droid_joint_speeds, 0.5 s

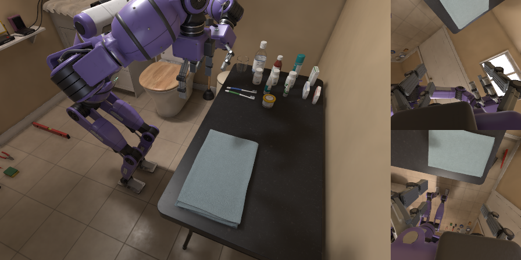R joints 147 75 -75 85 -67 115 -132, 585 -206 435, 0 0 -100, 0 -100 0, 128. L joints 132 78 -75 100 -33 62 -67, 566 -9 383, -11 -80 -59, 93 -28 21, 128. Torso joints 304. Camera 811 -735 833, -26 64 -72, 93 38 0

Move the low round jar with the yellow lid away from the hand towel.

[0.00, 0.00, 0.00, 0.00, 0.00, 0.00, 0.00, 0.00, -0.24, 0.07, -0.18, 0.03, 0.54, -1.06, 1.00, 0.00, 0.002]
